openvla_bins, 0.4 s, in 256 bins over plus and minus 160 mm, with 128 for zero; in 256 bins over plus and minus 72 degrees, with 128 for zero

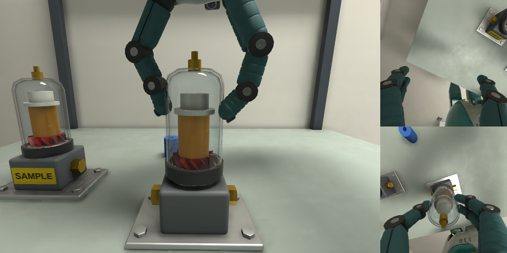R 5 -24 174, 0 98 21, 97 6 -25, 45, tips 0 -32 145, 12 29 146, -12 31 146. L -309 -27 52, 0 98 21, 91 -9 40, 126, tips 0 75 145, 12 -74 147, -12 -74 147. Base. Head -24 12. Camera 138, 0 -98 -21

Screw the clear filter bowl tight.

128 128 127 128 205 145 61 128 128 128 128 128 128 128 128 128 128 128 128 128 128 128 255 128 128 128 128 128 128 128 128 128 128 128 128 128 128
